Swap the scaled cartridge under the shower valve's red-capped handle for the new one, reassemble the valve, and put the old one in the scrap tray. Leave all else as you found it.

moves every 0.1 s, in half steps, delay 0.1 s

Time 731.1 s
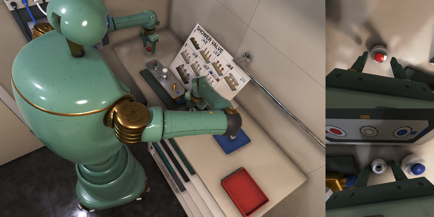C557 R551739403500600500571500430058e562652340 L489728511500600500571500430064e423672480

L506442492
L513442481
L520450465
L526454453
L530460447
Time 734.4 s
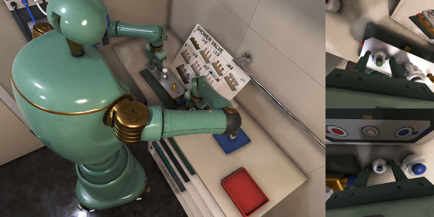C557 R551739404500600500571500430058e562652340 L500719464500600500571500430056e430672477

L498500500500500500460
L498498500500500500461
hold
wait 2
L500496500
L500490500
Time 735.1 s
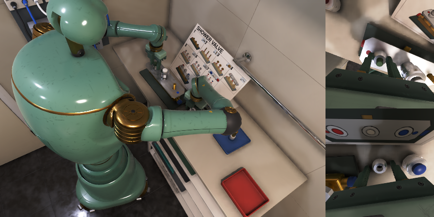C557 R551739404500600500571500430058e562652340 L500719464500600500571500430039e430672477

L500488498
L498486500
L498482500
L500476500
L500472500
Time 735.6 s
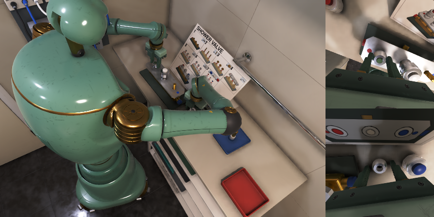C557 R551739404500600500571500430058e562652340 L500714464500600500571500430039e430669479

L500472498e504488504
L500472498
L498472500
L499472512
L501476526
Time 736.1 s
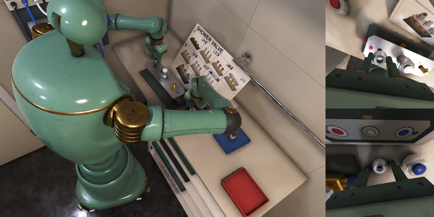C557 R551739404500600500571500430058e562652340 L500707465500600500571500430039e431664480

L502490544
L503502560
L503508568
L503510572
L503508574
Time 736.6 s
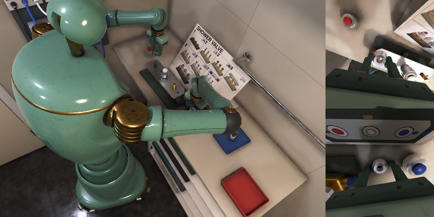C557 R551739404500600500571500430058e562652340 L501707481500600500571500430039e430664481

L503508574e508508494
L503518568
L503532558
L504542540
L503548522
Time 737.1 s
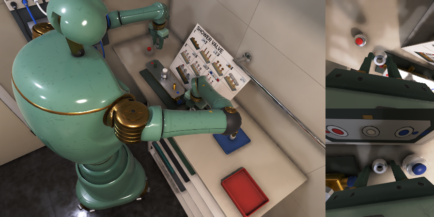C557 R551739404500600500571500430058e562652340 L502712497499600499571500430039e432665479

L500552508
L500554500
L500554496
L500552496
L498546498
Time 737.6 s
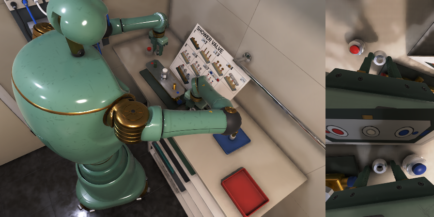C557 R551739404500600500571500430058e562652340 L502729499500600500571500430039e434673475

L498536500
L498526498
L500516498
L500512500
L498512500
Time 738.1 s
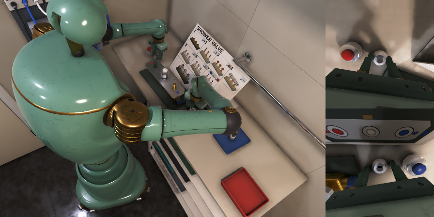C557 R551739404500600500571500430058e562652340 L502736499500600500571500430039e435675473

L498510500
L500508500
L500504500
hold
hold
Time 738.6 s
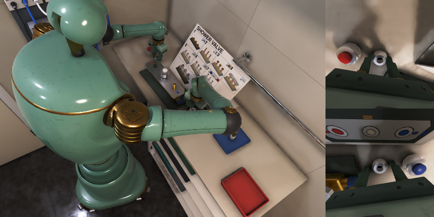C557 R551739404500600500571500430058e562652340 L502738499500600500571500430039e435676473

L498498498500500500517
hold
hold
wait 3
R500492500
R500484500 L500500500
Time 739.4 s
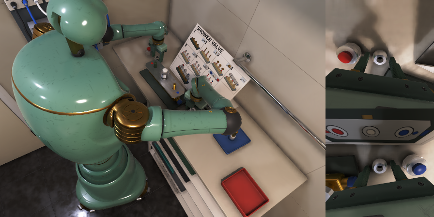C557 R551738404500600500571500430058e562651340 L502738499500600500571500430056e435676473

R500470498
R498458498500500500504
R496446498
R498436500
R498424502
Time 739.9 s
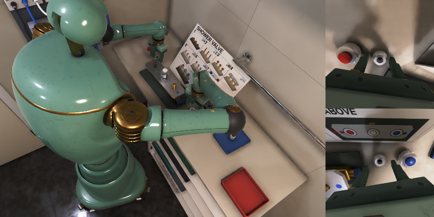C557 R551726404500600500571500430062e563644337 L502738499500600500571500430056e435676472

R494416504
R490416510
R483422519500500500503
R469436533
R456450548
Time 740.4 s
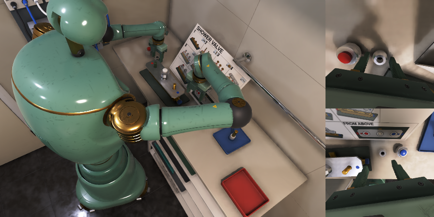C557 R548706407500600501571500430065e563635337 L502738499500600500571500430056e435676472

R447468557
R441484561
R439492561
R439496561
R441496561
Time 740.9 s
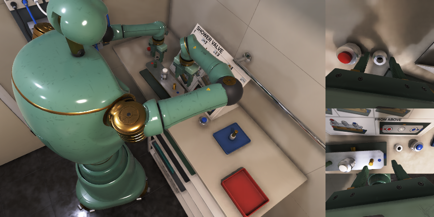C557 R533700424501600500571500430065e559631355 L502738499500600500571500430056e435676472

R443494559500500500504
R444492555
R448492552502500500497
R456498544
R466506536
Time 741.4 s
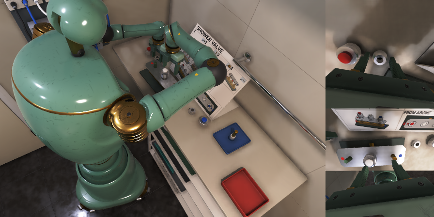C557 R518698440501600500571499430066e549631374 L502738499500600500571500430056e435676472

R475514523
R483522513
R490526506
R496526504500500500503
R498528500
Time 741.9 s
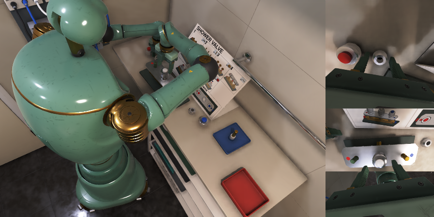C557 R512704445500600500571500430066e543634381 L502738499500600500571500430056e435676472

R500528498500500500495
R502530498
R502528498
R500522498
R500514498
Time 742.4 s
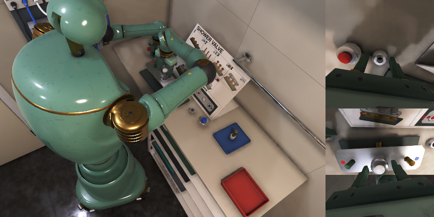C557 R513712444500600500571499430063e543640381 L502738499500600500571500430056e435676472

R500506500
hold
hold
R498498498502500500460
R498498498502500500460
R500500498500500500460
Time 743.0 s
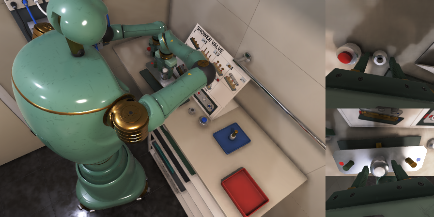C557 R513713444500600501571500430047e543641381 L502738499500600500571500430056e435676472

R500500500500500500490
R500500500500500500490
R500500498500500500490
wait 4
R498496500
R498492500
R500486500
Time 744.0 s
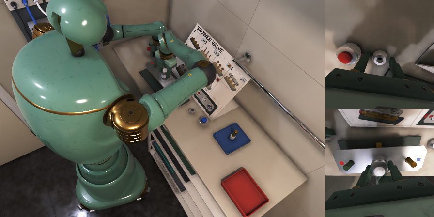C557 R513713445500600500571500430047e543641381 L502738499500600500571500430056e435676472

R500482500
R498478500
R498474500
R500468496
R502464490
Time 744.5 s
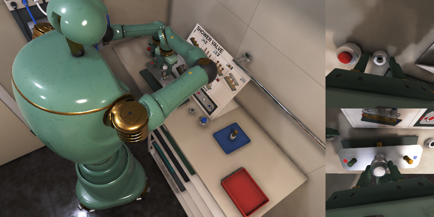C557 R513706444500600501571500430047e544636380 L502738499500600500571500430056e435676472

R513470475
R524480457e530492461
R533492438
R539500428
R545502424498500500500
